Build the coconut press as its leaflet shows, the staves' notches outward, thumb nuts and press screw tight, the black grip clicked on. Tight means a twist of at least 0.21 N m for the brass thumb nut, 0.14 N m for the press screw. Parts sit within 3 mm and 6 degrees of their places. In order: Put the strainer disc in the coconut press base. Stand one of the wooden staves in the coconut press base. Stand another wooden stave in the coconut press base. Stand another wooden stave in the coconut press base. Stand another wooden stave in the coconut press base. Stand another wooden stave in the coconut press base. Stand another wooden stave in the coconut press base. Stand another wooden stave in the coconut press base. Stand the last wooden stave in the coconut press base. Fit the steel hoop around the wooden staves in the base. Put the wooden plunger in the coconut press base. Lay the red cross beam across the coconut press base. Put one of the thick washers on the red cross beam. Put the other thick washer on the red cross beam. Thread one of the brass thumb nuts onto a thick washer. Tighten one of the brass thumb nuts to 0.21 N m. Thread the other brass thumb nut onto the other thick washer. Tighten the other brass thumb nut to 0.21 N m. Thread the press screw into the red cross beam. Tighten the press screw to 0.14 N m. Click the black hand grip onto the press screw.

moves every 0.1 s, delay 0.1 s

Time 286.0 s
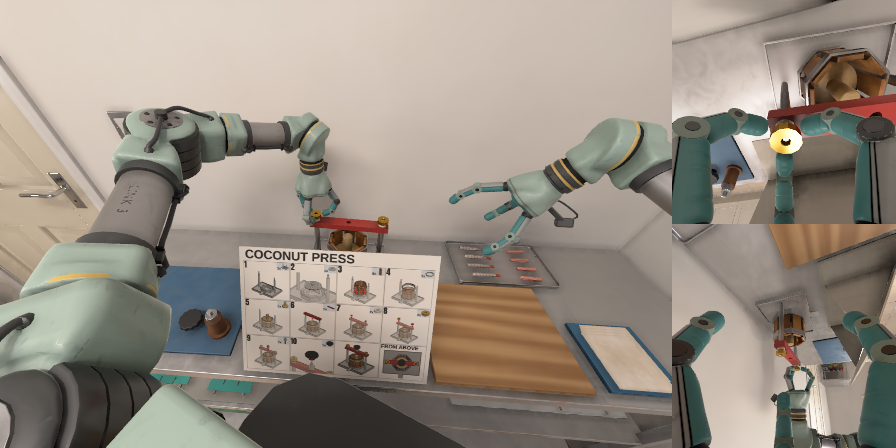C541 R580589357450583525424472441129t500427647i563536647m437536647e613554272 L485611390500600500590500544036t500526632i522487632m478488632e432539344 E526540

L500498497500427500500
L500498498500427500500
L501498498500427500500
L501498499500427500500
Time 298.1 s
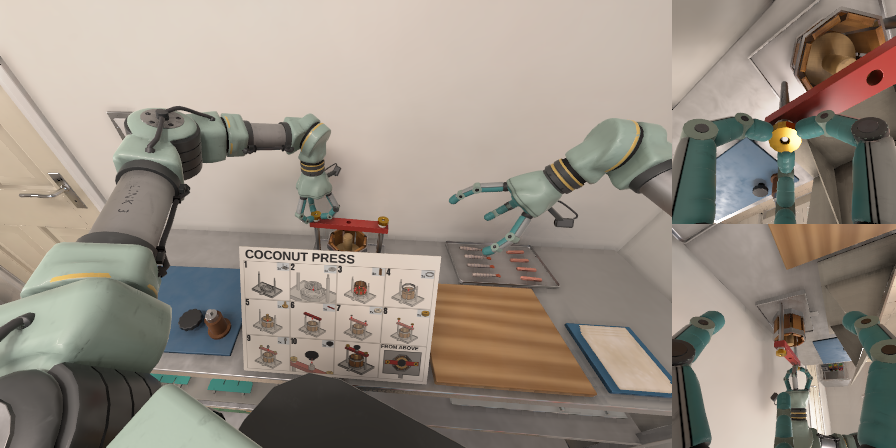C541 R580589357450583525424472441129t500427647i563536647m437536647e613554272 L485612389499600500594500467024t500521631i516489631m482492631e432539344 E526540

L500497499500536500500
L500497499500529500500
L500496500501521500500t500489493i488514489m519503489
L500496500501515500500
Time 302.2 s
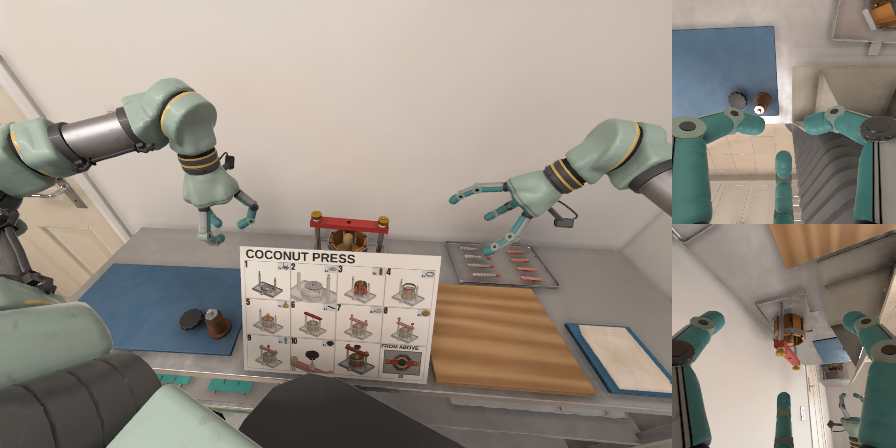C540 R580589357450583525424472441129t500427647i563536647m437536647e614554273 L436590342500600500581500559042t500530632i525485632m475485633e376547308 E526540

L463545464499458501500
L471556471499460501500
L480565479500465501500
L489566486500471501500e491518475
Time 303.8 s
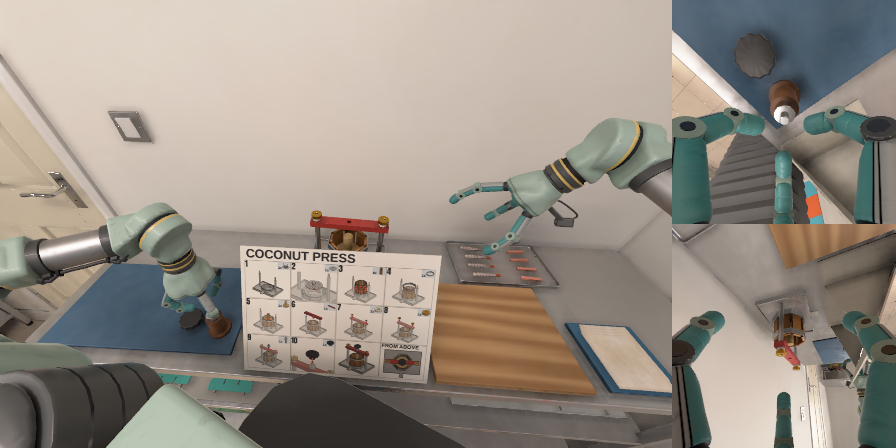C540 R580589357450583525424472441129t500427647i563536647m437536647e614554273 L423633331500600499523501597042t500530632i525485632m475485633e367563290 E526540

L501528499e504492512
L500521498e503493510
L500511498
hold
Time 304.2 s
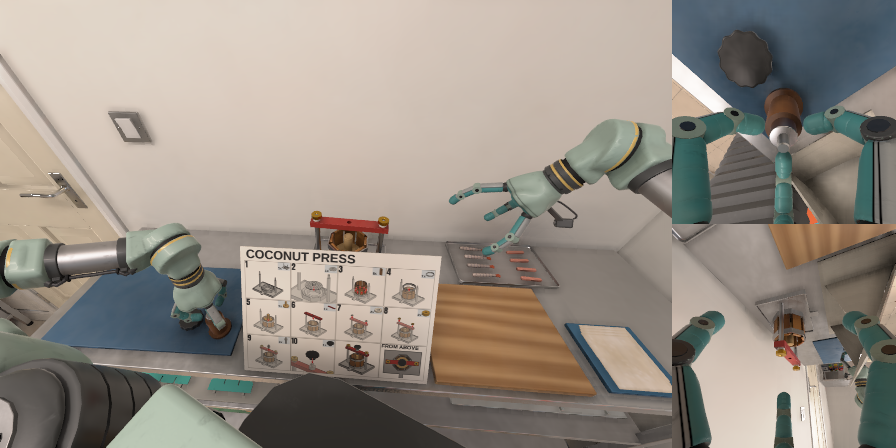C540 R580589357450583525424472441129t500427647i563536647m437536647e614554273 L423642331500600500523500597042t500530632i525485632m475485633e368560293 E526540

hold
hold
Lt500497500i495503500m505503500
Lt500491500i490506500m510506500
Lt500488500i490506500m510506500
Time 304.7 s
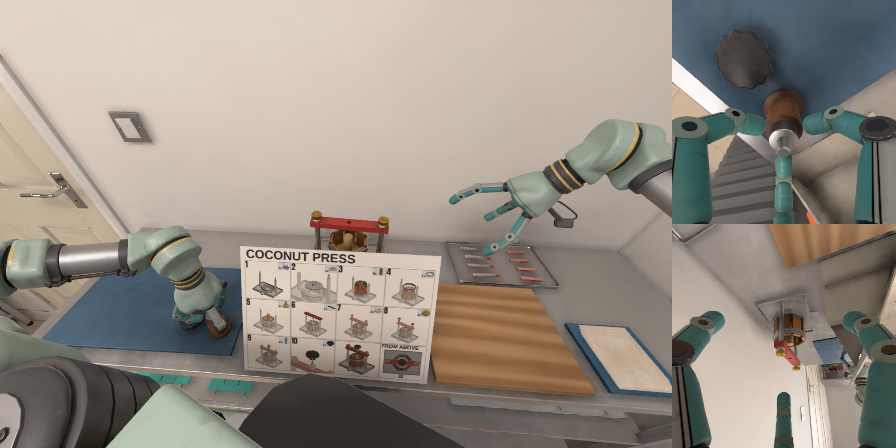C540 R580589357450583525424472441129t500427647i563536647m437536647e614554273 L424643331500600500523500597033t500526632i521488633m479488633e368560293 E526540

Lt500498500i499501499m502501499
Lt500498498i497502496m504502496
Lt500495496i492505493m509505492
Lt500493495i490506493m510506492
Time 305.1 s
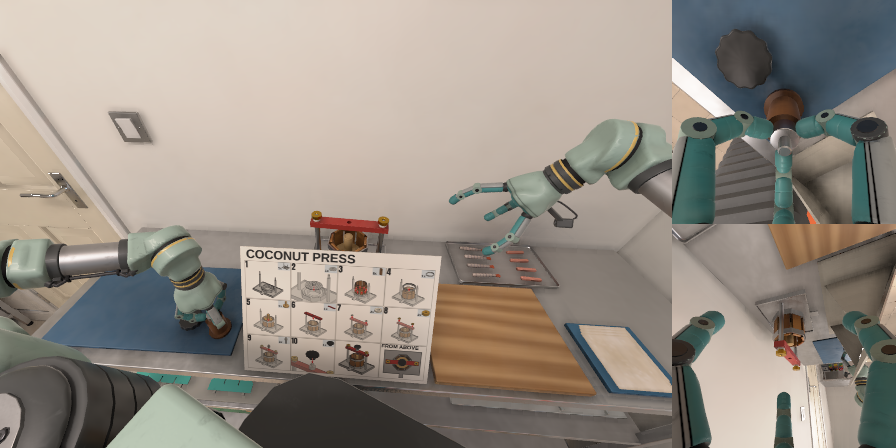C540 R580589357450583525424472441129t500427647i563536647m437536647e614554273 L424643331500600500523500597023t500521631i517491630m484490631e368560293 E526540

Lt500492496i489506494m510506494
hold
Li490506495
hold
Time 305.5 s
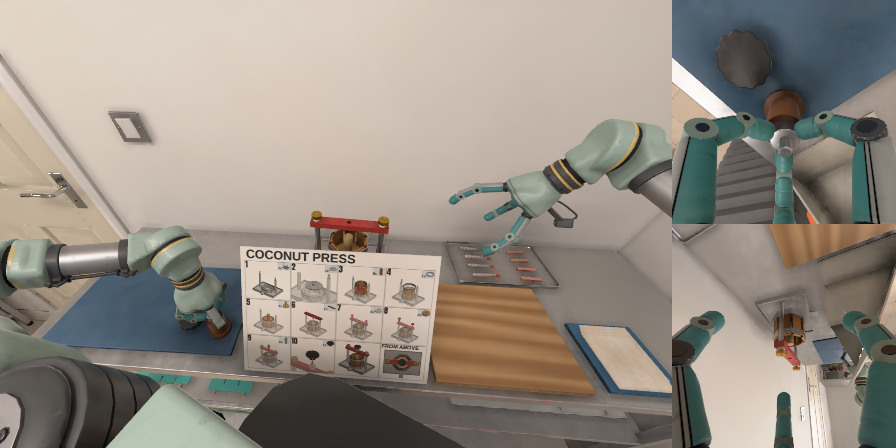C540 R580589357450583525424472441129t500427647i563536647m437536647e614554273 L424643331500600500523500597022t500520631i516491631m484491631e368560293 E526540

Lm511506494
L500493499500498500500
L500479499500494500500
L500461500500490500500
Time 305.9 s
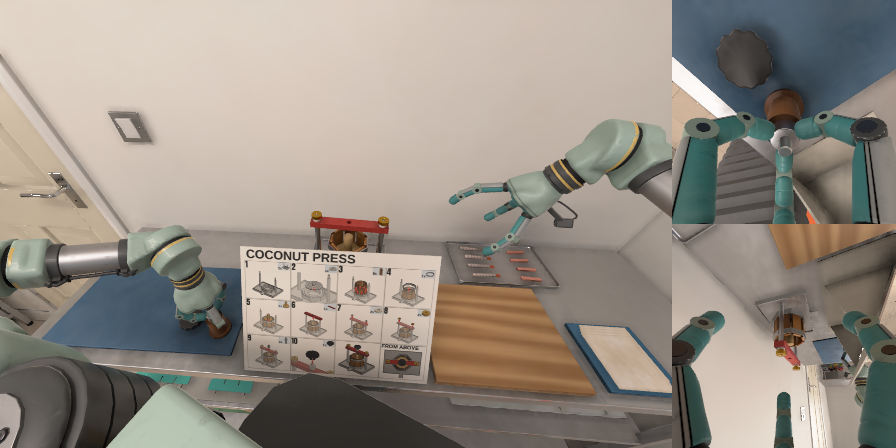C540 R580589357450583525424472441129t500427647i563536647m437536647e614554273 L423641331500600500521500598022t500520631i516491631m484491631e368560292 E526540

L501443501500485500500
L501432501500481500500
L501425500500479500500
L501424500500478500500
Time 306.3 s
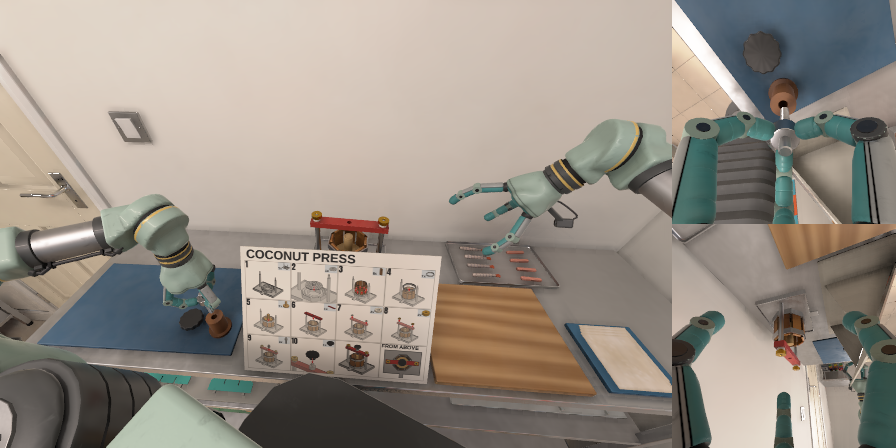C540 R580589357450583525424472441129t500427647i563536647m437536647e614554273 L424616332500600500497500600022t500520631i516491631m484491632e367560289 E526540

L504423500500478500500
L508425503500475500500
L516427508499471500500
L526433514499466500500
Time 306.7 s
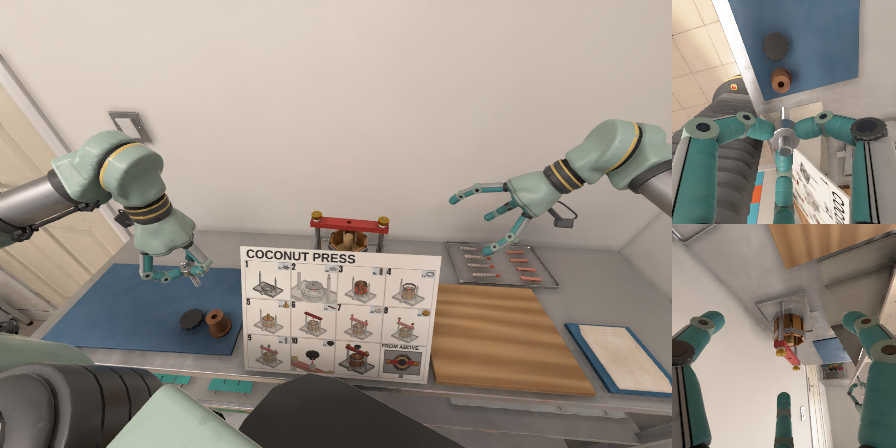C540 R580589357450583525424472441129t500427647i563536647m437536647e614554273 L427591334501600501466500594022t500520631i516491631m484491632e369556295 E526540

L539443522499462500500
L548456528500459501500e541465558
L556471533500458501500
L559483535500458501500
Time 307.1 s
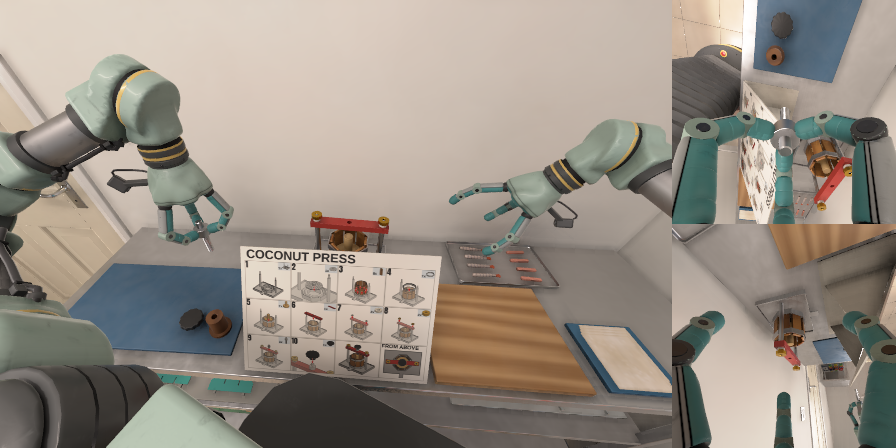C540 R580589357450583525424472441129t500427647i563536647m437536647e614554273 L440578342500600500430500572022t500520631i516491631m484491632e382545314 E526540

L562495536500459500500
L562502536500461499500
L562505538501462499500
L561505539501462499500
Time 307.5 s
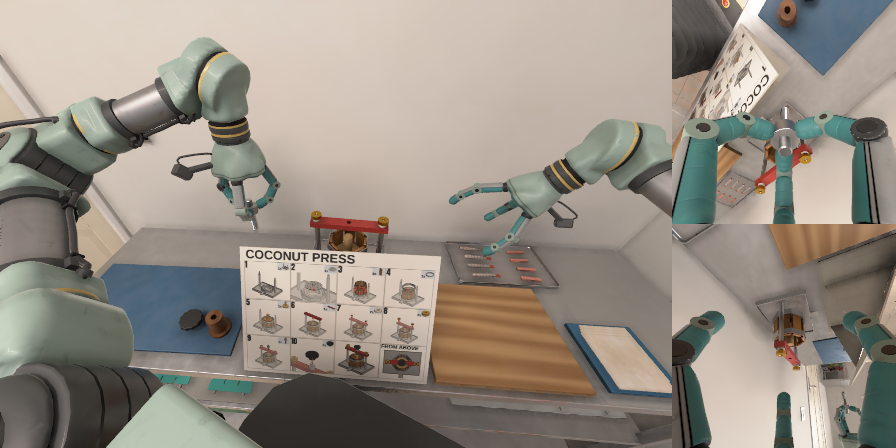C541 R580589357450583525424472441129t500427647i563536647m437536647e613554273 L462577355500600499405500532022t500520631i516491631m484491632e400541330 E526540

L562505540501462500500
L562505540501462500500
L562507539501463500500
L561507539501463500500
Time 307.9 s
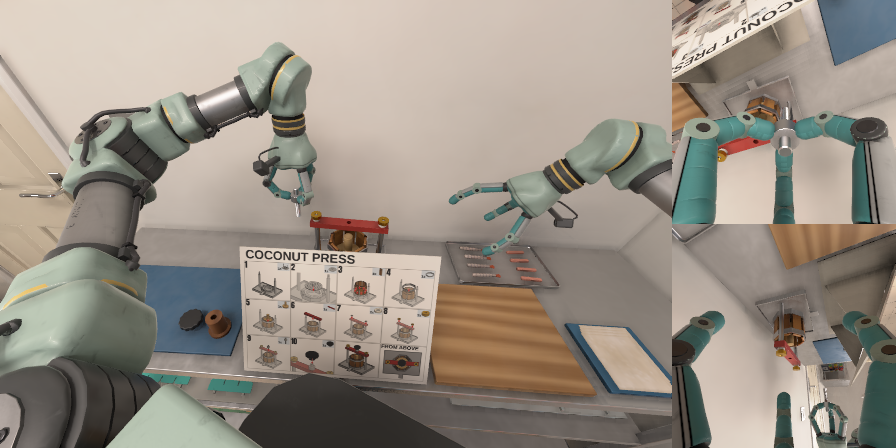C541 R580589357450583525424472441129t500427647i563536647m437536647e613554272 L483580369499600499401499486022t500520631i516491631m484491632e422542342 E526540

L561507540501463500500
L558511538501463500500e572502512
L549524532502465500500
L536536523502469500500
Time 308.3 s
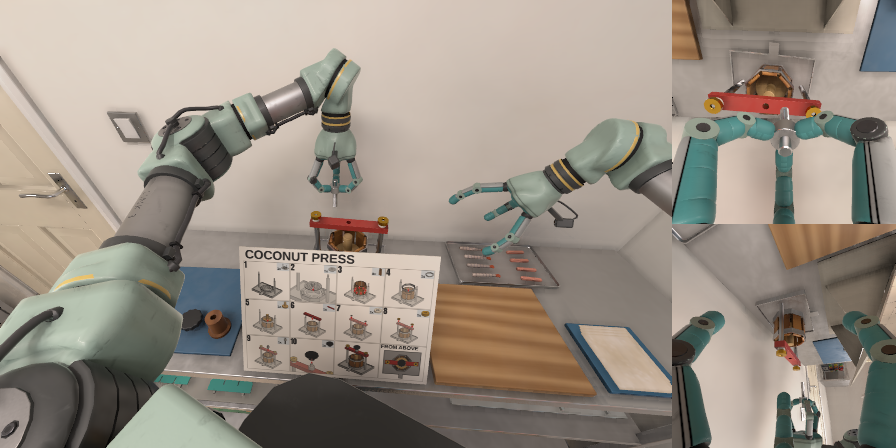C541 R580589357450583525424472441129t500427647i563536647m437536647e613554272 L504584382499600499416499445022t500520631i516491631m484491632e446543346 E526540

L519540513502478499500i491507493m511505493
L506535505501486499500
L499521501
L498508499
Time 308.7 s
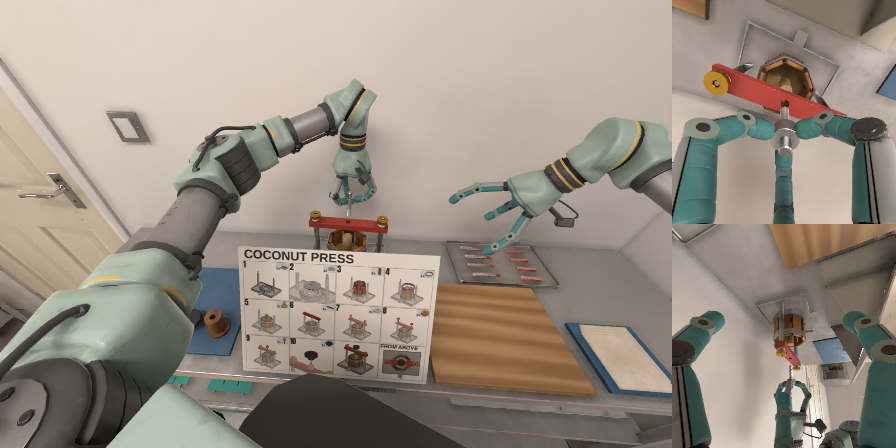C541 R580589357450583525424472441129t500427647i563536647m437536647e613554272 L509597386500600499430499429022t500520631i516491631m484491632e451552347 E526540

hold
hold
hold
L500498498501500500500
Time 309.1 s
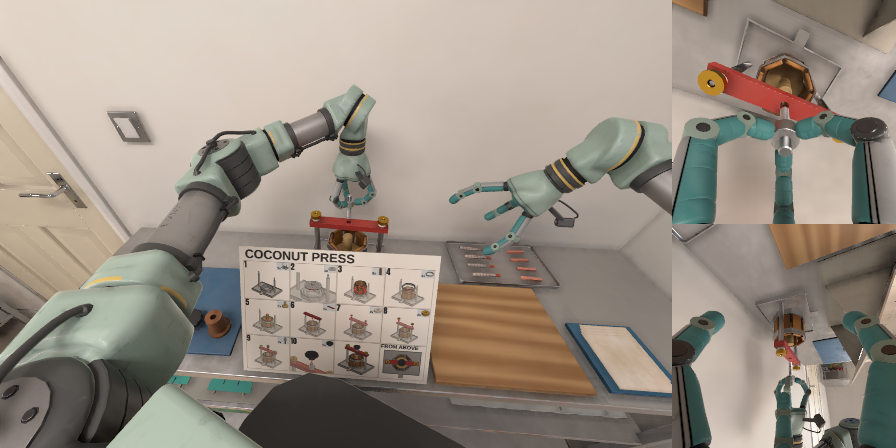C541 R580589357450583525424472441129t500427647i563536647m437536647e613554272 L509597386500600500430500429022t500520631i516491631m484491632e451552348 E526540

L500499499502500500500
hold
L500501499502500500500
L499502498
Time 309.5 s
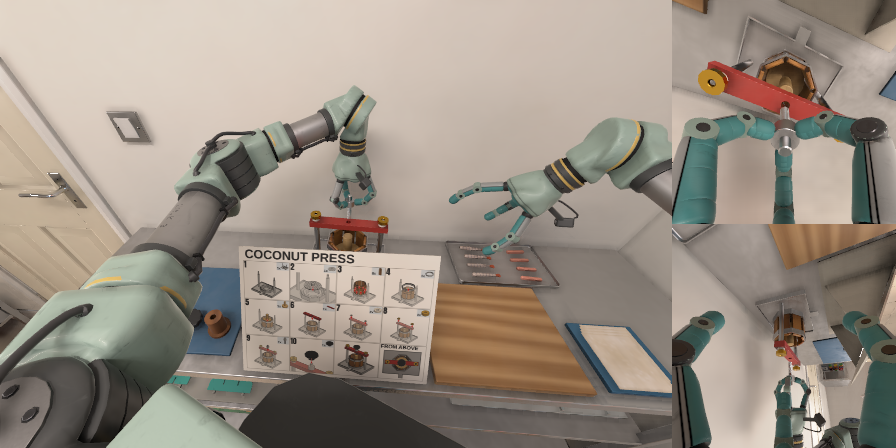C541 R580589357450583525424472441129t500427647i563536647m437536647e613554272 L509598386500600502430501429022t500520631i516491631m484491632e451552347 E526540

L500504498
L500505499
L500505499
L500505499
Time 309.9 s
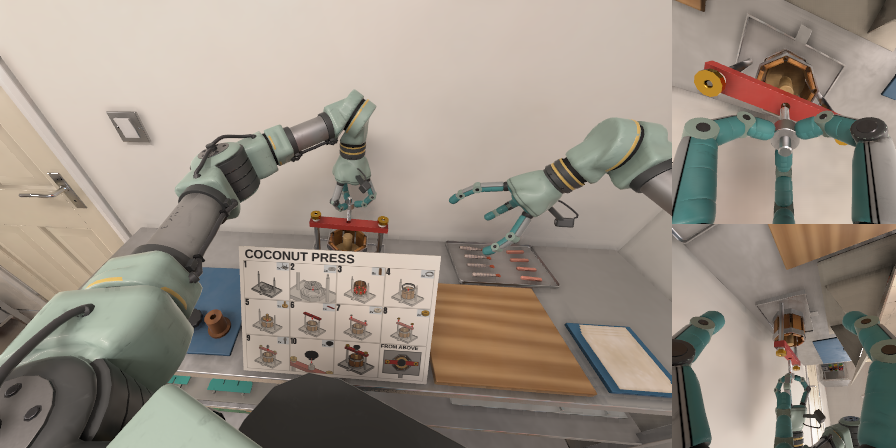C541 R580589357450583525424472441129t500427647i563536647m437536647e613554272 L509600386500600502430501429022t500520631i516491631m484491632e450554347 E526540

L499504499
L499505499
L499505498
L500506498
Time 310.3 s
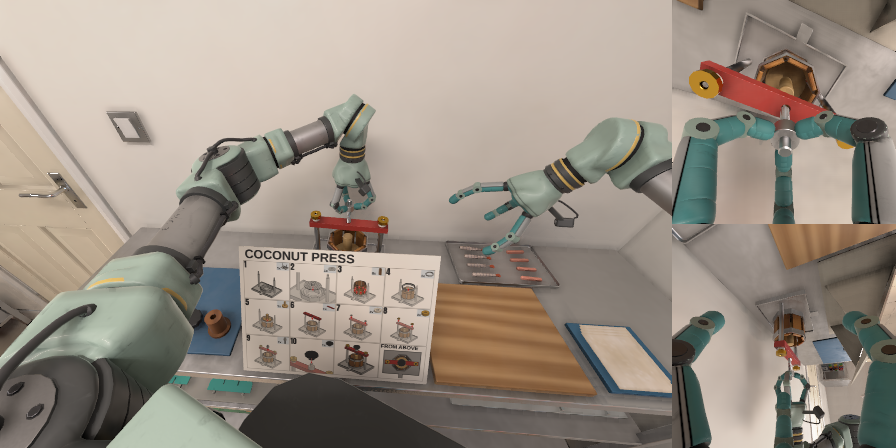C541 R580589357450583525424472441129t500427647i563536647m437536647e613554272 L509602387500600502430501429022t500520631i516491631m484491632e450555348 E526540

L500506499
L500505499
L500505499
L499505499
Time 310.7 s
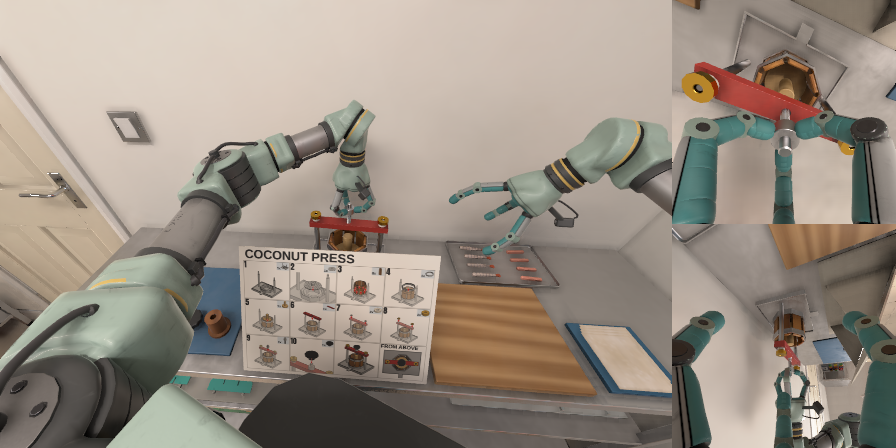C541 R580589357450583525424472441129t500427647i563536647m437536647e613554272 L509605387500600502430501429022t500520631i516491631m484490632e450557348 E526540

L499505499
L499505499
L499505499
L499504499
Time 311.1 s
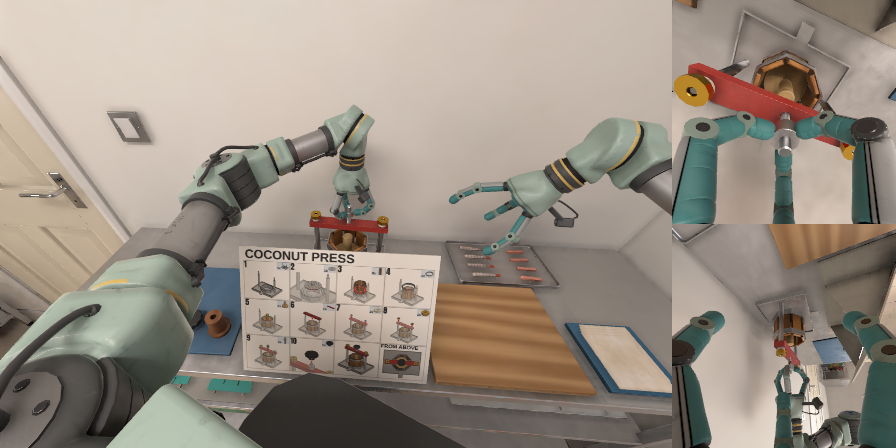C541 R580589357450583525424472441129t500427647i563536647m437536647e613554272 L509607387500600502430501429022t500520631i516491631m484491632e450559348 E526540

L500504499
L500505499
L500506499
L500505499
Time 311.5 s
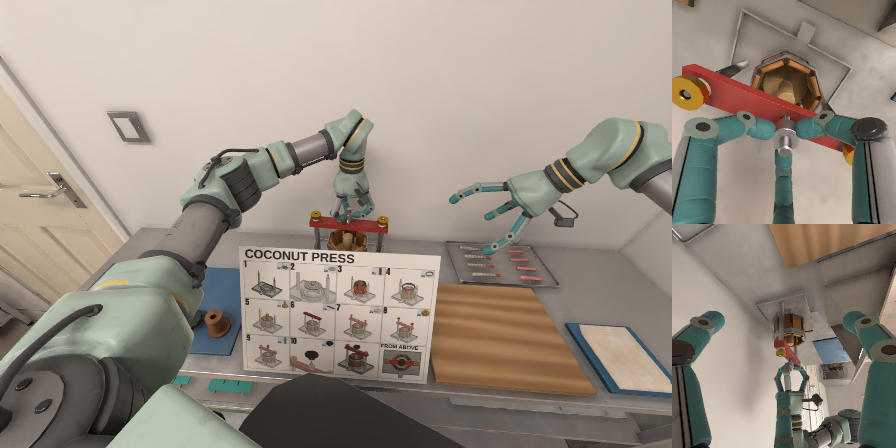C540 R580589357450583525424472441129t500427647i563536647m437536647e613554272 L509609387500600502430501429022t500520631i516491631m485491631e450560348 E526540

Li490506493m510506493
L500500499
hold
hold
L500500499499515500500t500492496m509506494
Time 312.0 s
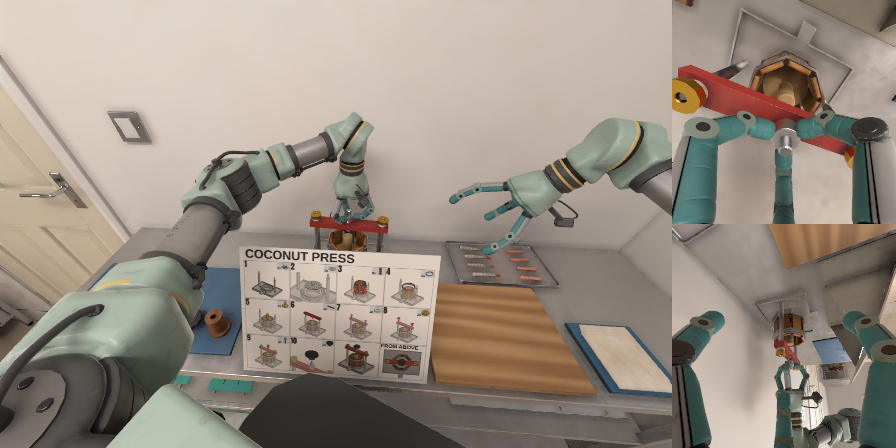C540 R580589357450583525424472441129t500427647i563536647m437536647e613554273 L509610387500600502430501429022t500521631i516491631m485491631e450561348 E526540

L500500500498532500500
L500501500498551500500t500493497i492505494m508505495
L500501499499563500500i492505495
L500501499500569500500m507504496
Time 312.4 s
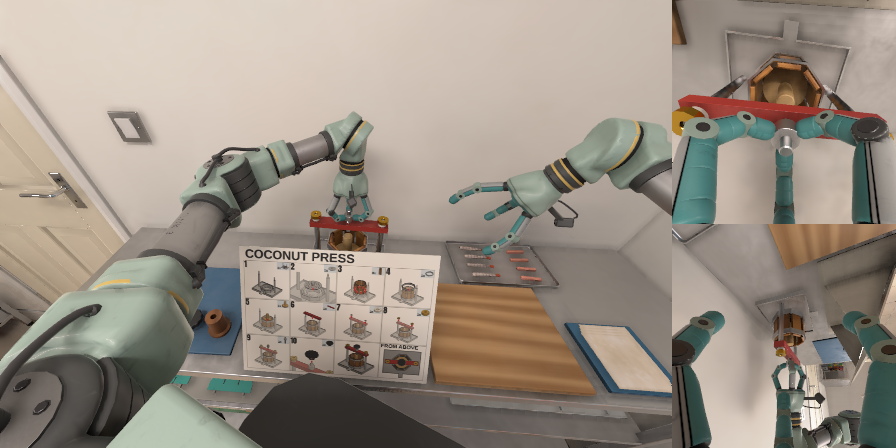C540 R580589357450583525424472441129t500427647i563536647m437536647e613554273 L509610387500600500404500471022t500521632i516491631m484491631e450558348 E526540

L500501499500572500500
L499500500500572500500
L499500500500572500500
L499500500500572500500i492505495
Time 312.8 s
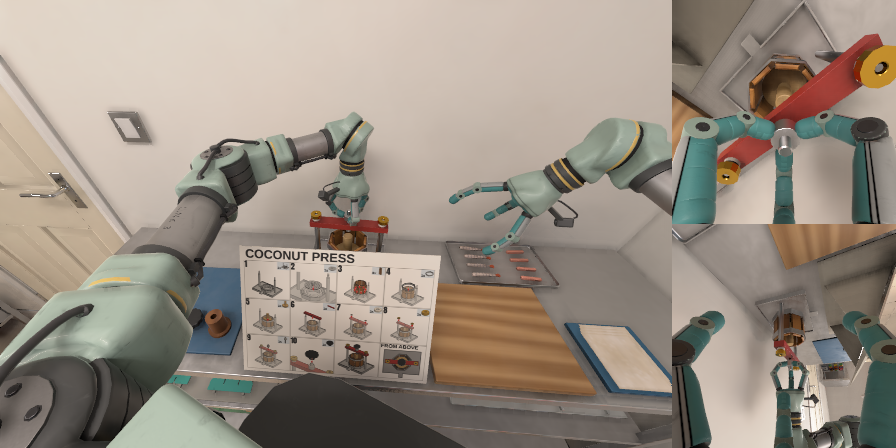C540 R580589357450583525424472441129t500427647i563536647m437536647e613554273 L509610386500600500415500553022t500520631i517491631m485491631e450554348 E526540

L499501499501572500500
L499501499500572500500t500494497
L499501499500572500500
L499500500500572500500
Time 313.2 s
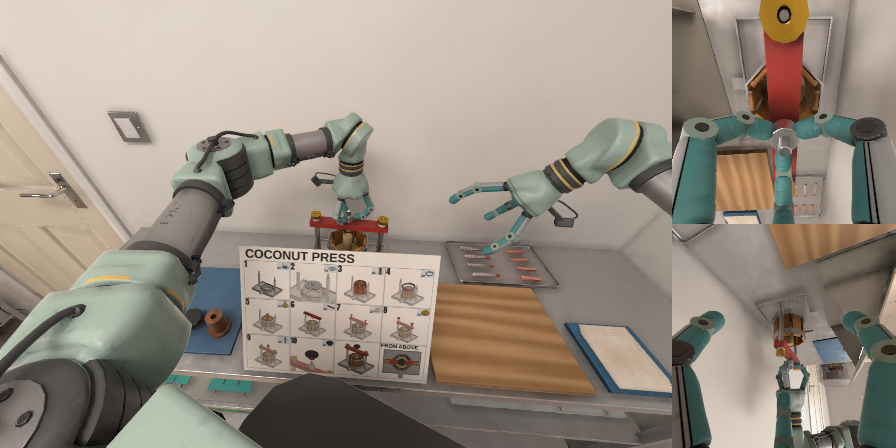C540 R580589357450583525424472441129t500427647i563536647m437536647e613554273 L509610386500600500484500599022t500520631i516490631m485491631e449550348 E526540

L499500500500572500500
L499500500500572500500
L500500500500572500500
L500500500500572500500
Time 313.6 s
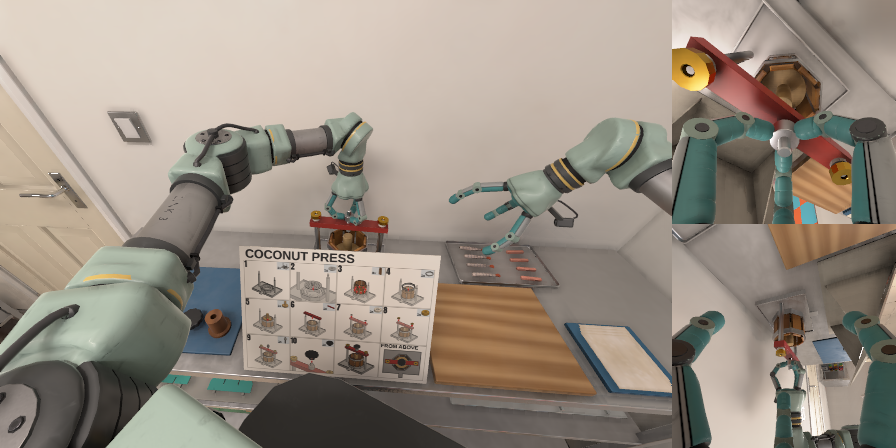C540 R580589357450583525424472441129t500427647i563536647m437536647e613554273 L509610386500600499564500577022t500520631i516490631m484490631e449547348 E526540

L499500500500572500500
L499500500500572500500
L500500500500572500500
L500500500500572500500
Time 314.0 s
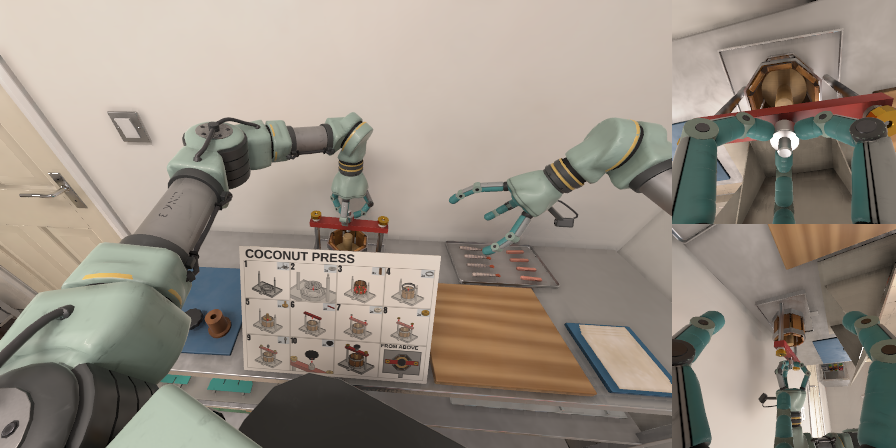C540 R580589357450583525424472441129t500427647i563536647m437536647e613554273 L509610386500600499600500502022t500520631i516490631m484491631e450544347 E526540

L500500500500572500500
L500500500500572500500
L500500500500572500500
L500500500500572500500i494506496
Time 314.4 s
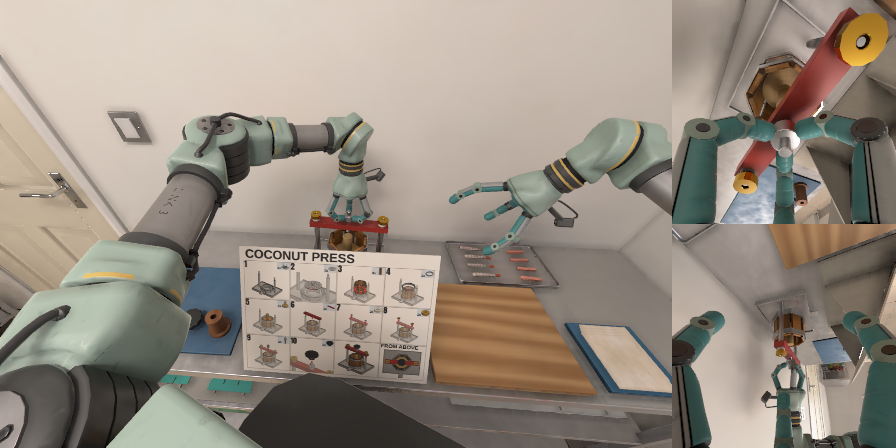C540 R580589357450583525424472441129t500427647i563536647m437536647e613554273 L509611387499600500558500419022t500520631i515490631m483491631e451542347 E526540

L500500500500571500500
L500500500500564500500
L500500500500553500500
L500499500500534500500
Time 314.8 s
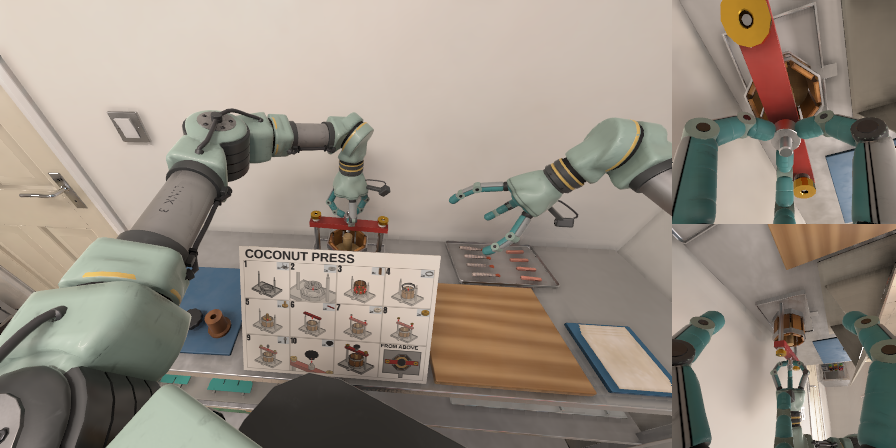C540 R580589357450583525424472441129t500427647i563536647m437536647e613554273 L509611387499600500496500400022t500521632i516491631m484492631e451540347 E526540

L500499500500517500500
hold
hold
hold
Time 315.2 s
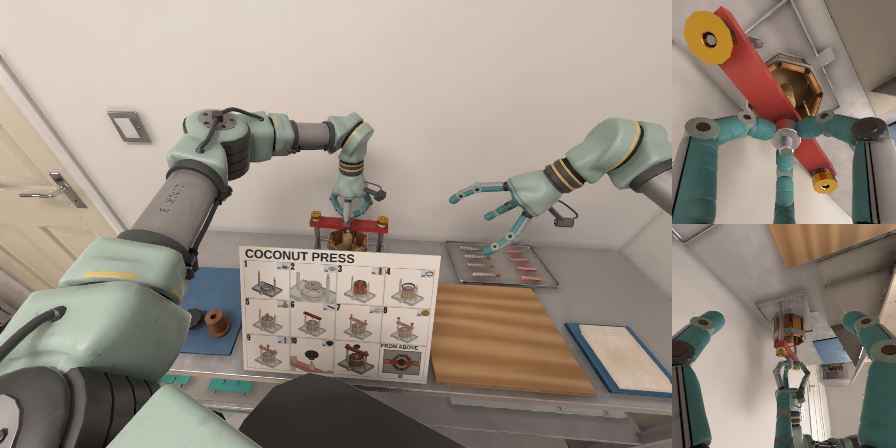C540 R580589357450583525424472441129t500427647i563536647m437536647e613554273 L509611387500600500481500402022t500521632i516491631m484492631e452540347 E526540

L500498499
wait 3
L499500499500499500500t500496498i496503498m505502498
L499500500500496500500t500499500i499501500m501500500
L499500499500484500500t500501500i501499500m499499500
L499500498500469500500t500502500i502499500m498499500
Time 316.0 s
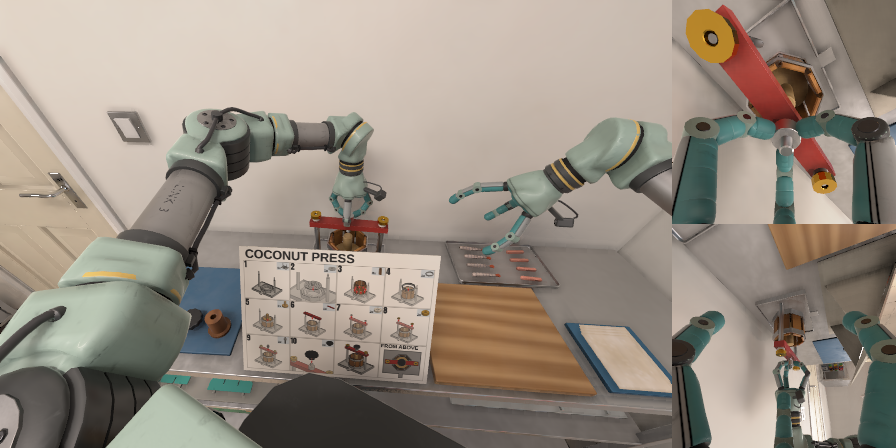C540 R580589357450583525424472441129t500427647i563536647m437536647e613554273 L509611387500600500487500401024t500522632i517491632m483491632e451540347 E526540

L499500498500452500500t500503500i503498500m497498500
L499499498500439500500m497499500
L499498498500432500500t500502500
L499497497500429500500t500501500i502498500m498499500
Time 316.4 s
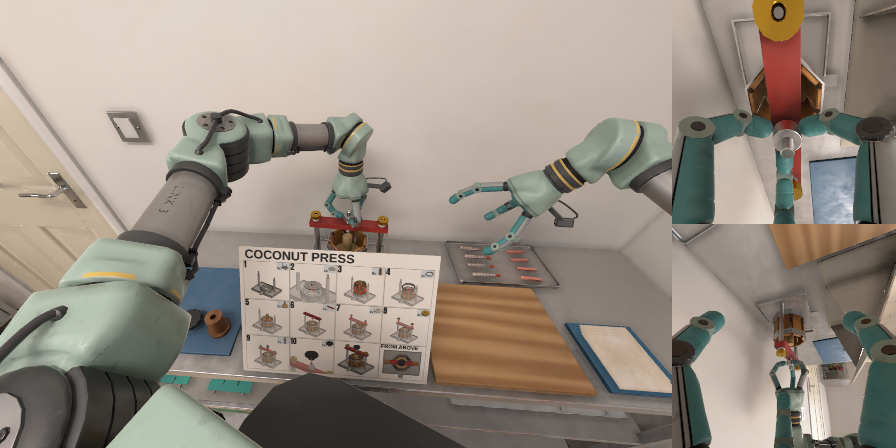C541 R580589357450583525424472441129t500427647i563536647m437536647e613554272 L509611387500600500550500413030t500525632i520490632m480490632e451541346 E526540

L499498497500429500500m498498500
L500498497500428500500i502498501m498498501
L500499498500428500500
L500498498500428500500
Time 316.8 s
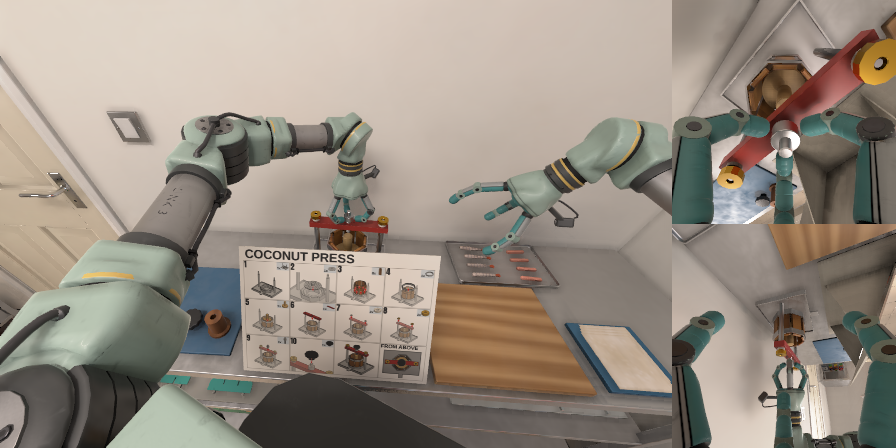C541 R580589357450583525424472441129t500427647i563536647m437536647e613554272 L509611386500600499598500482034t500526632i522488632m478488632e450543347 E526540

L500498498500429500500
L500498498500429501500
L500498498500429501500
L500498498500429501500
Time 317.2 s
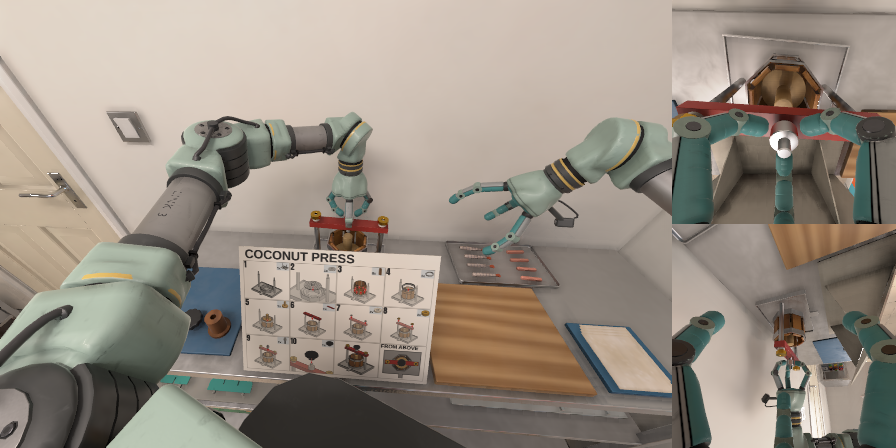C541 R580589357450583525424472441129t500427647i563536647m437536647e613554272 L509610386500600499578501562035t500526632i522487632m478488633e450545347 E526540

L500498498501429500500
L500499497501429500500
L500499497500428500500e503513501
L500499498500428500500
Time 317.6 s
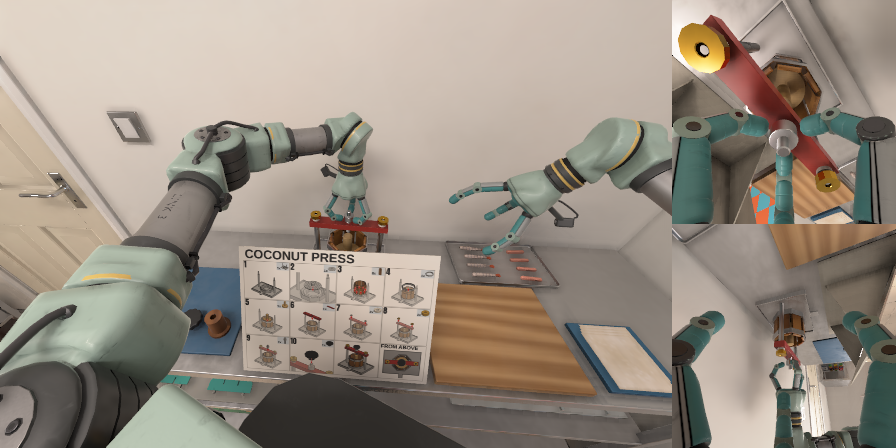C541 R580589357450583525424472441129t500427647i563536647m437536647e613554272 L509610386500600500493500600035t500526632i522487632m478488633e449547347 E526540

L500499499500428500500
L500499499500429500500
L501498499500429500500
L501499499500429500500
